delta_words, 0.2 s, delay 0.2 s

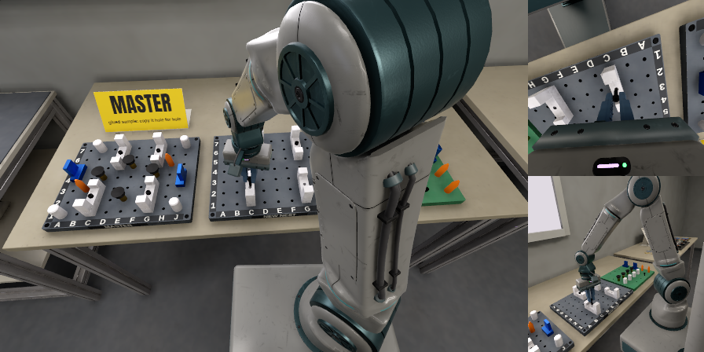R -39 550 388, -1 100 0, -99 -1 16, 11. Base. Head -1 54. Camera 645, 0 81 58, 100 0 0

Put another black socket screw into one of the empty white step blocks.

R left 1 down 5 away 2 close 11 B500500500 E499500
